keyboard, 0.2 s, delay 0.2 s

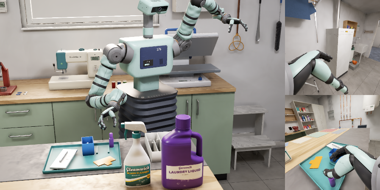R -172 638 1607, 30 60 -74, -93 0 -38, 35, tips 13 18 104, 18 64 105, 4 67 105. L 580 246 2177, -1 65 -76, -98 15 14, 81, tips 13 10 103, 18 -89 104, 3 -89 105. Base. Camera 750, -1 29 96, 100 2 0

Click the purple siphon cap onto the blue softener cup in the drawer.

R> d2 f8 s1 x2 thumb -1 -9 2 index 0 6 1
